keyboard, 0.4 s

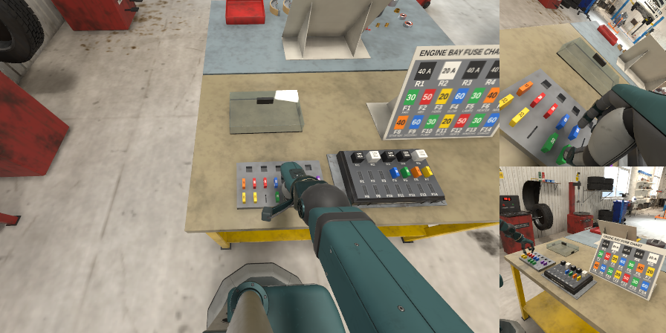R 98 511 202, 0 100 0, -3 0 100, 20, tips 15 22 124, 15 71 126, 6 43 74. Base. Head 88 62. Camera 613, 0 88 47, 100 0 0

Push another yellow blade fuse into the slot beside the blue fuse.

> x1 B -71 0 0.0
